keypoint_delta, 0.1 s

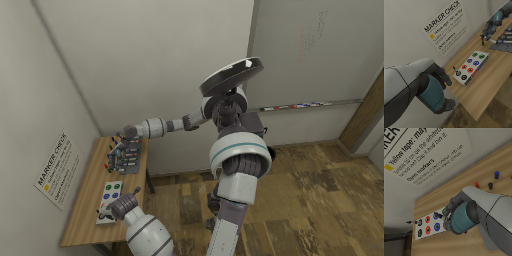R -555 1105 806, 11 44 -89, -86 50 14, 10, tips 21 47 153, 34 78 155, 9 78 155. L -417 1011 439, 0 100 0, 96 0 -28, 40, tips 21 -28 153, 34 -88 154, 9 -88 154. Base. Camera 2056, -3 69 72, 100 5 0

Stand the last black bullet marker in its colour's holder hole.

R502511448492481493507467486t501508498i499496499m500497499 L500500500504500498496500501t500500500i500501500m500501500 B500500500
